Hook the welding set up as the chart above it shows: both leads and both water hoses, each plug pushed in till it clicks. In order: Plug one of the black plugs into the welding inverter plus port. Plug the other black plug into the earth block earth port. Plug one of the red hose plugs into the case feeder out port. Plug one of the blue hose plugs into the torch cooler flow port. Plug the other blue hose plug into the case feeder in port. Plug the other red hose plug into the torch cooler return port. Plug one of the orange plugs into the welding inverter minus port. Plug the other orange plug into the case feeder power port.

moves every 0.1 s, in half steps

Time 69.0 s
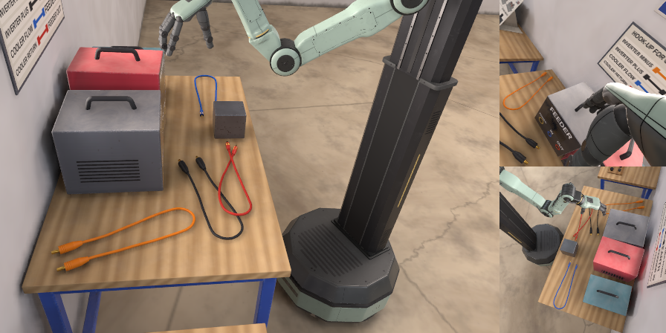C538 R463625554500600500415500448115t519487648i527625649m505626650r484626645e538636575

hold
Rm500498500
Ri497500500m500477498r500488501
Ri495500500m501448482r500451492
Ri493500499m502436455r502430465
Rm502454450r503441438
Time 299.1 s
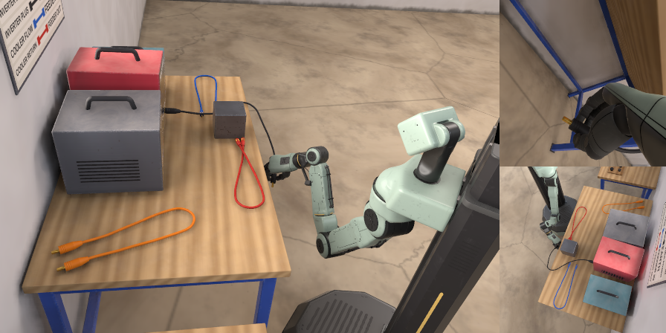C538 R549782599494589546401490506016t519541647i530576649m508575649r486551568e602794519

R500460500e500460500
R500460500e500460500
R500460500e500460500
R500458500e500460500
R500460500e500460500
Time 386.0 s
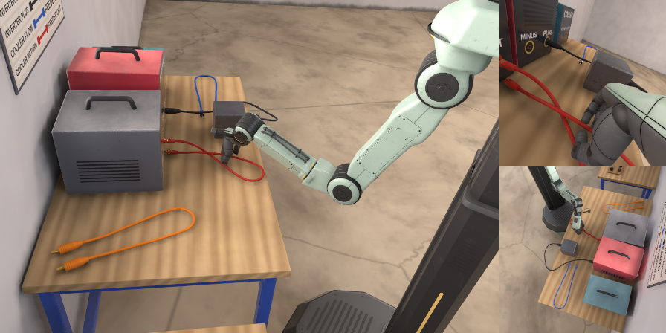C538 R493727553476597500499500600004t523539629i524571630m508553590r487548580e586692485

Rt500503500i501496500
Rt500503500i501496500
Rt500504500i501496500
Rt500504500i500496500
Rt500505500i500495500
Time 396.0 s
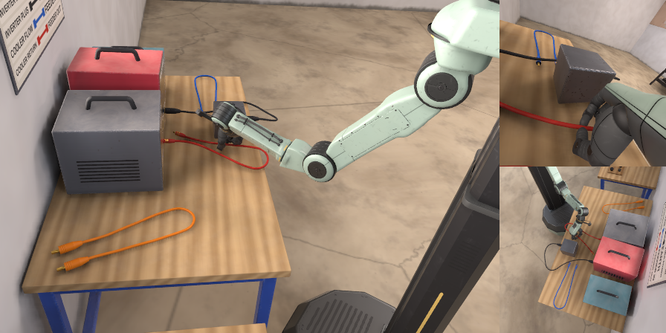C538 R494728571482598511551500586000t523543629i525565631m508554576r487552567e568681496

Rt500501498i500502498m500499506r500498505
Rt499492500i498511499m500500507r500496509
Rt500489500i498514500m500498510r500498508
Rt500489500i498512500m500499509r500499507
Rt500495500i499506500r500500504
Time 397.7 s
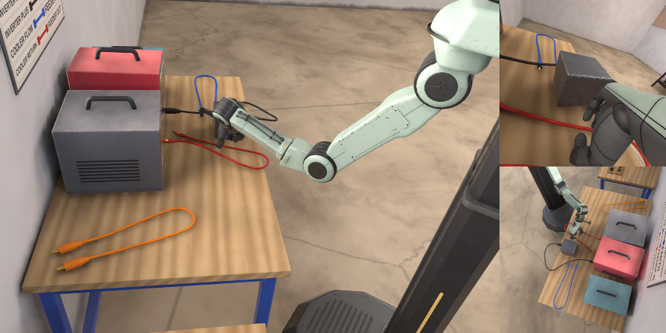C538 R494722571481598511548500588015t522532629i523580630m508552590r487548580e568682495

R500438497502484506500
R500426500502478506500
R500430500502476506500
R500442500502474506500
R497450503501472507500
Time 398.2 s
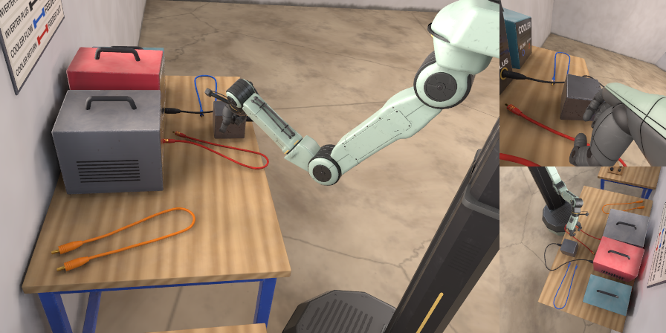C538 R494704570473596508527500596015t522532629i523580630m508552590r487548580e572684495

R497456508501470507500
R498462513501468507500
R496466514501468507500
R496470517501470507500
R494476518499470508500
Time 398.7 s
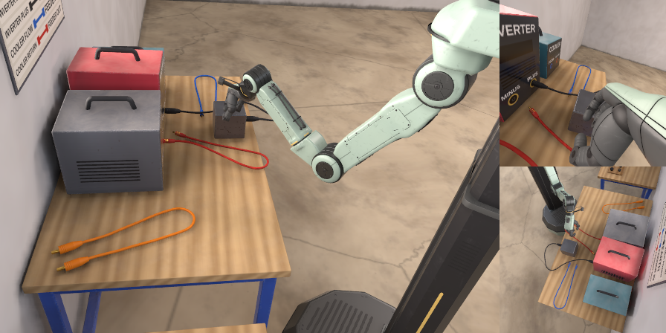C538 R492694574466594499497500600015t522532629i523580630m508552590r487548580e576685499

R493482519499468508500
R493486519500468506500
R493490519498470504500
R491492521497470505500
R491492521497468505500
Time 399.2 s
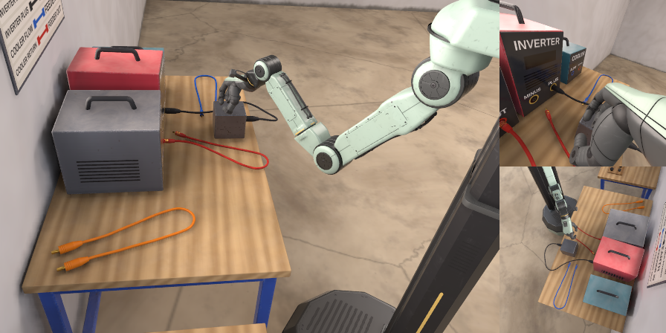C538 R490691578464592488470501595015t522532629i523580630m508552590r487548580e578682507

R493494519500468506500
R493494522500468506500
R493496522498470504500
R493494522498472504500
R494496521498474504500
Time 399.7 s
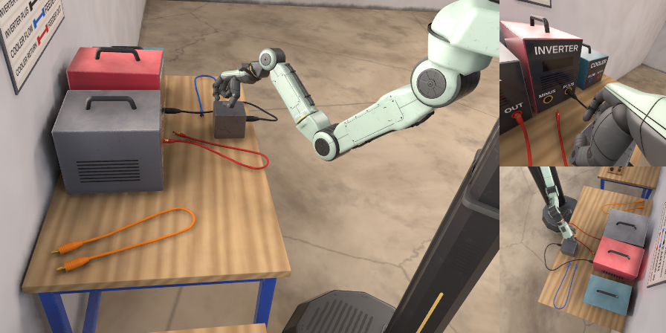C538 R488689584466591475441500580015t522532629i523580630m508552590r487548580e578677516

R496498517498480504500
R498500513498488501500
R498500507498494501500
hold
hold
hold
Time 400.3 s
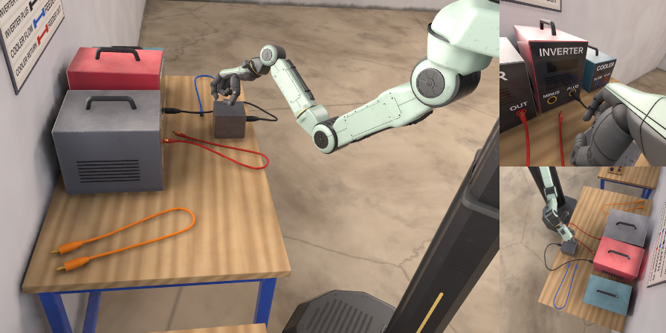C538 R487689586467590471434500575015t522532629i523580630m508552590r487548580e577674521

R499500498
R497500497 B500500499
hold
R499500498 B500500497
R497500497 B500500496
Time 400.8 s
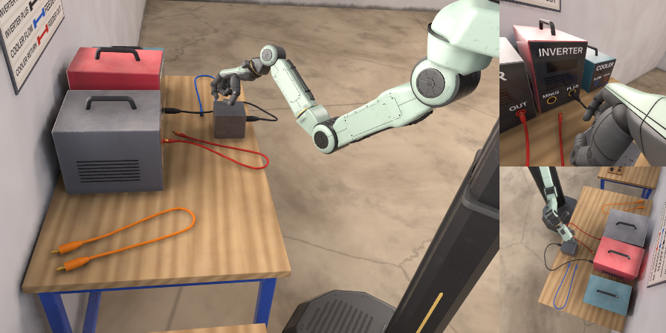C538 R487689587467590471434500575015t522532629i523580630m508552590r487548580e577674521

R496500495500498500500 B500500496
R493500492 B499500495
R491500492 B499500494
R492500491500498500500 B500500493
R491500489 B500500493
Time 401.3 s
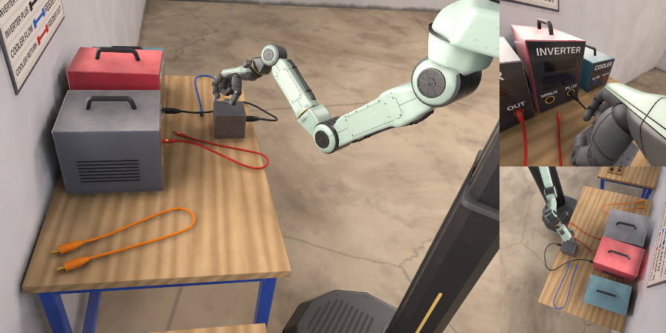C538 R489689588467590471435500576015t522532629i523580630m508552590r487548580e578674522

R487500488500498500500 B499500492
R485500486500496500500 B499500491
R487498485 B500500490
R483498483500496500500 B500500490
R482502482 B499500489
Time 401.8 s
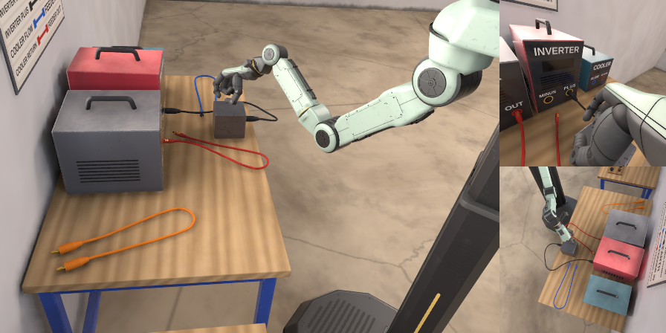C538 R489689589467590472435500576015t522532629i523580630m508552590r487548580e579674522

R480500480500496500500 B499500488
R480498477500496500500 B499500488
R478498477500496500500 B499500487
R476502476500494500500 B499500486
R476500476500494500500 B500500486
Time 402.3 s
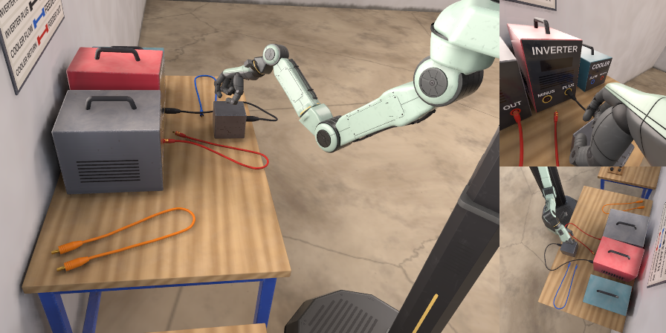C538 R490689589467590472435500576015t522532629i523580630m508552590r487548580e579674523

R473500475500494500500 B499500485
R472500474500494500500 B499500484
R474500473500494500500 B499500484
R471498469500494500500 B499500483
R470500468500494500500 B499500482
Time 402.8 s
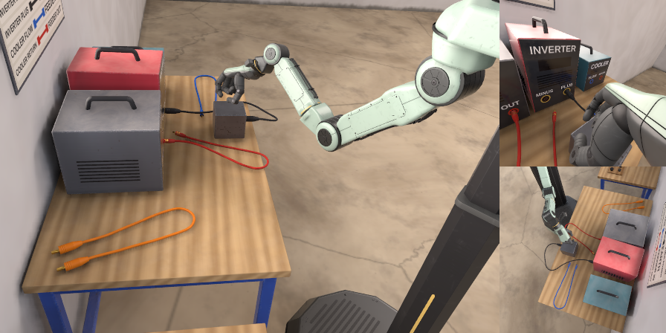C538 R491689590467590472436500577015t522532629i523580630m508552590r487548580e580674524

R468500466501494502500 B499500482
R466500466500494500500 B499500482
R466498466498494501500 B499500481
R464498465498492501500 B499500480
R464500465500492500500 B499500480
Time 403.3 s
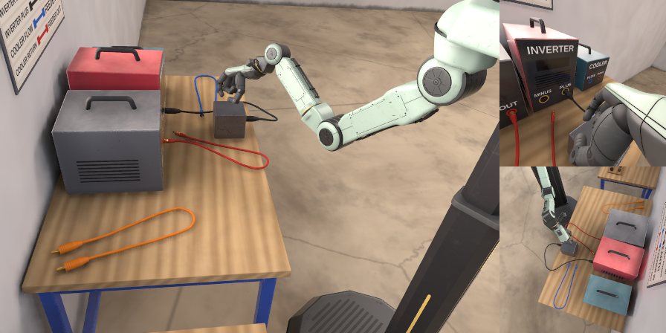C538 R492689591466590472437500577015t522532629i523580630m508552590r487548580e581674524

R463500463500492500500 B499500479
R462500462500492500500 B499500479
R460500460500492500500 B498500479
R459500459500492500500 B498500478
R462500459500492500500 B499500477
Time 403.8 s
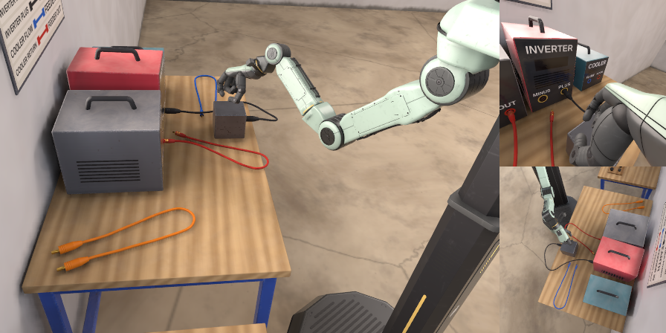C538 R492689592467590473437500578015t522532629i523580630m508552590r487548580e582673525

R459500459500492500500 B499500477
R456502458498490501500 B499500477
R456500456498490501500 B499500477
R456498456501492502500 B498500477
R456498456501492502500 B498500477
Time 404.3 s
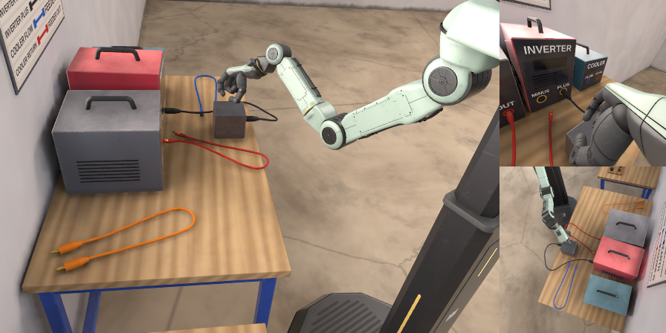C538 R493689592466590473437500578015t522532629i523580630m508552590r487548580e584673525

R456500456500490500500 B499500476
R455500457500490500500 B499500476
R455500457500490500500 B498500476
R455500454500490500500 B498500475
R455498454498492501500 B499500475
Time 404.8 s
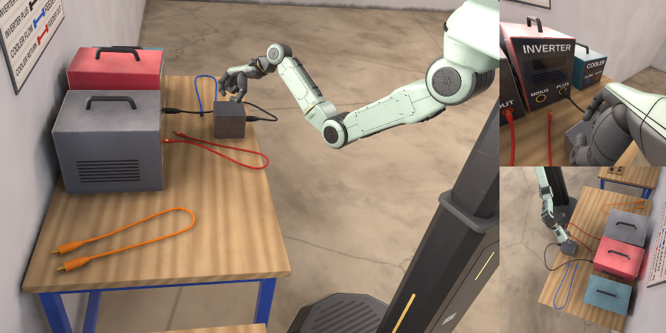C538 R493689593466590473437500578015t522532629i523580630m508552590r487548580e585672526

R452498454498492501500 B499500475
R452500454500490500500 B498500476
R452500454500490500500 B498500476
R453498451500490500500 B499500475
R454498453500490500500 B499500475
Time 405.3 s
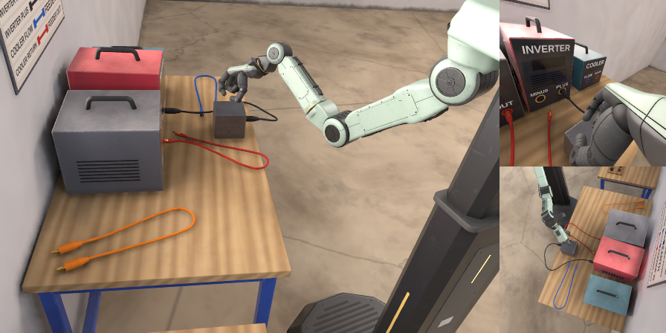C538 R494689593466590473438500578015t522532629i523580630m508552590r487548580e586671526

R454502455500490500500 B499500476
R452502454498490501500 B498500476
R453500451498490501500 B498500475
R454498453501490502500 B499500475
R455498454501490502500 B499500476
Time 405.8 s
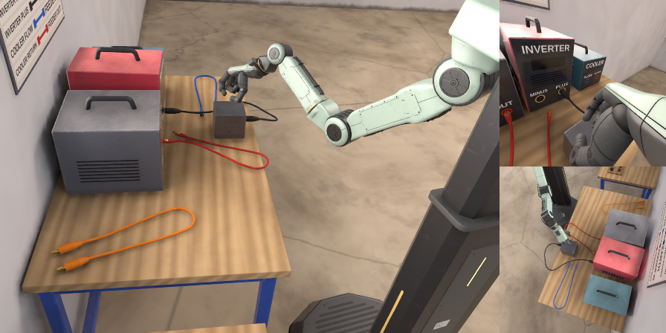C538 R494689593466590473438500578015t522532629i523580630m508552590r487548580e587670527

R454500455500490500500 B498500476
R452500454500490500500 B498500476
R454498453500492500500 B499500477
R455498454500492500500 B499500477
R455500457498490501500 B499500477
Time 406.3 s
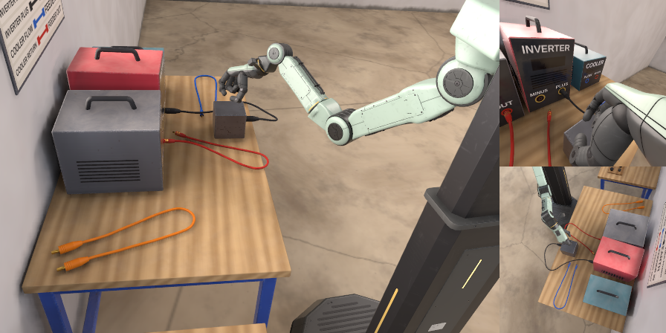C538 R494689593466590473438500578015t522532629i523580630m508552590r487548580e588669527

R455500457498490501500 B499500477
R456500456500492500500 B498500478
R458500457500492500500 B498500478
R458500457500490500500 B499500478
R459500459500492500500 B499500479
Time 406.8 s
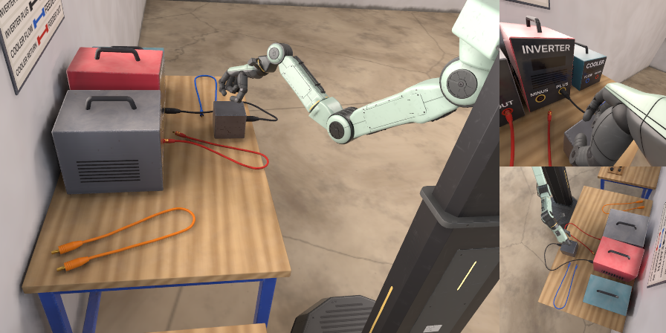C538 R494689593466590473437500578015t522532629i523580630m508552590r487548580e588668527

R458500460500492500500 B499500480
R458498460500492500500 B499500480
R460498460501492502500 B499500480
R462500462500492503500 B499500480
R463500463498492501500 B499500481
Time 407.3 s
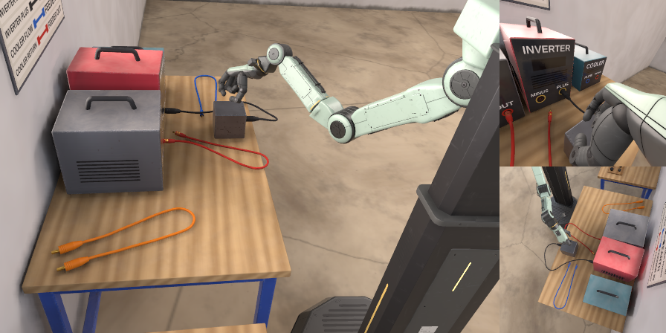C538 R493689593466590473438500578015t522532629i523580630m508552590r487548580e589667527

R463500463500492500500 B499500482
R463500463500492500500 B499500482
R466500463500492500500 B499500483
R468500466500494500500 B498500484
R467500468500494500500 B499500484
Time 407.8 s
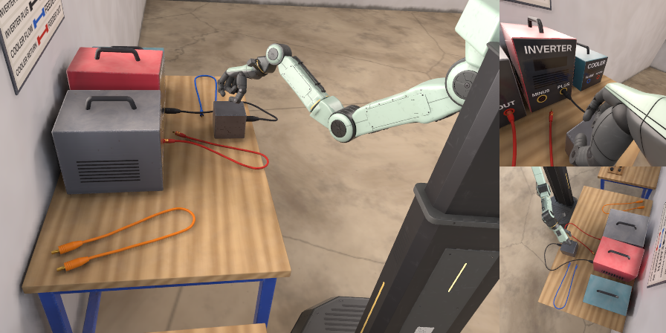C538 R493689592466590473437500578015t522532629i523580630m508552590r487548580e589666526

R468498469500494500500 B499500484
R470500471500494500500 B499500485
R472500471500494500500 B499500486
R471498469500494500500 B499500487
R472498471500494500500 B499500488
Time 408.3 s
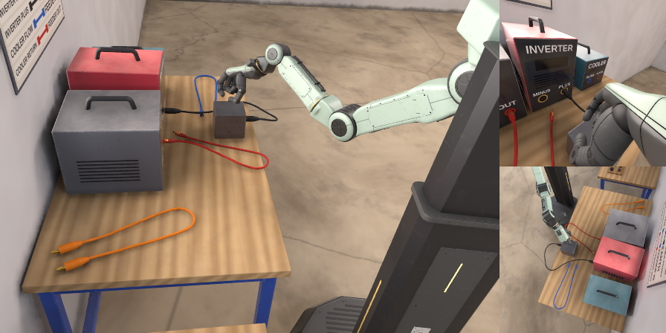C538 R492689591467590473437500578015t522532629i523580630m508552590r487548580e589665526

R473500475498494501500 B500500488
R475500477498494501500 B500500488
R479500479500496500500 B499500489
R480500477501496502500 B499500491
R479498476501496502500 B499500491
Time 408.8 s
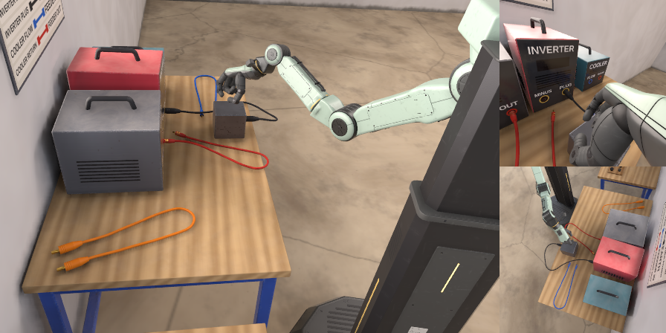C538 R491689591466590472436500577015t522532629i523580630m508552590r487548580e589664526

R480500480500496500500 B500500492
R484500485500496500500 B500500493
R485500486500496500500 B500500493
R487500485 B499500494
R488500486500498500500 B499500495
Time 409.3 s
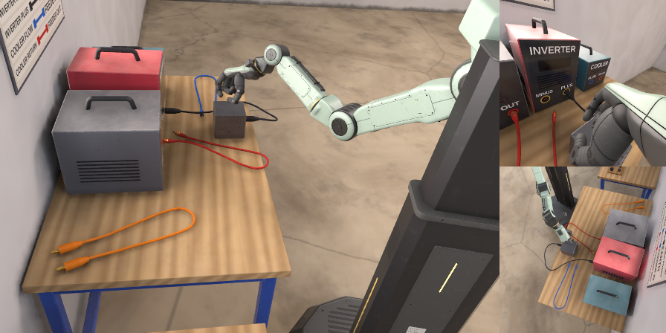C538 R491689590466590472436500577015t522532629i523580630m508552590r487548580e589664525

R490500488500498500500 B500500496
R489500491500498500500 B500500496
R492500494
R493500492500498500500 B500500498
R493498492
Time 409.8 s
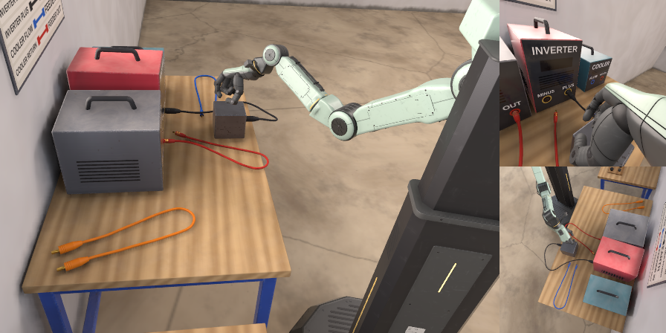C538 R490689589467590472436500576015t522532629i523580630m508552590r487548580e589664525

R491498489500498500500
R487500485500496500500
R487500485 B501500501
R492498488 B502500502
R499498493 B502500502
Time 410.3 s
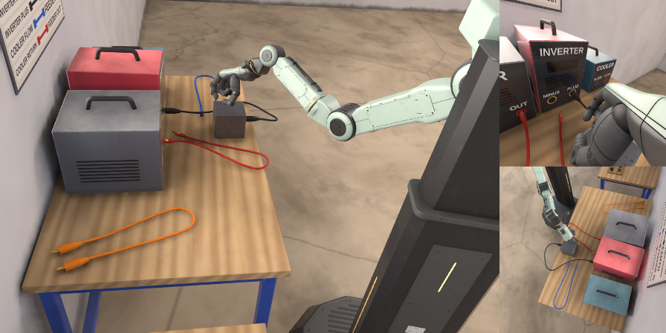C538 R487689586467590472434500575015t522532629i523580630m508552590r487548580e587663524

R502500496 B503500502
R502500496 B504500502
R502502496 B504500503
R505502496 B504500503
R503500495500502500500 B505500504
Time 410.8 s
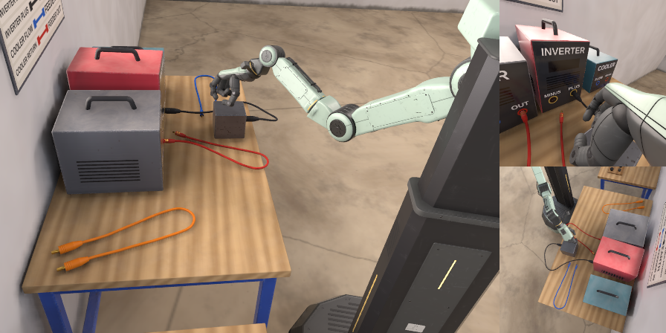C538 R487689586468590471433500574015t522532629i523580630m508552590r487548580e587665525

R503498495 B506500504
R505500493 B506500504
R507500496500502500500 B506500504
R506498495 B507500505
R505500493 B508500506
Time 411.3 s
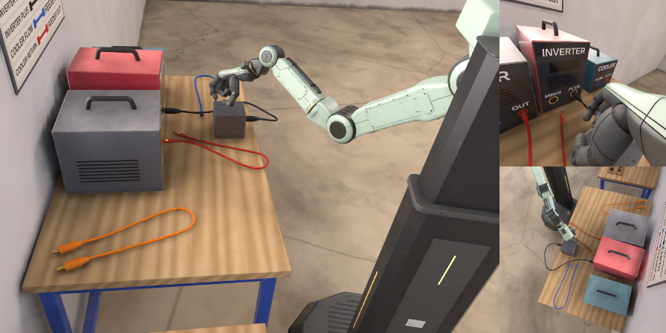C538 R486689585467590471433500575015t522532629i523580630m508552590r487548580e588667526

R508500493500502500500 B508500506
R509500495 B509500506
R508500493499502498500 B509500506
R509500495 B510500506
R509500492500502500500 B510500507
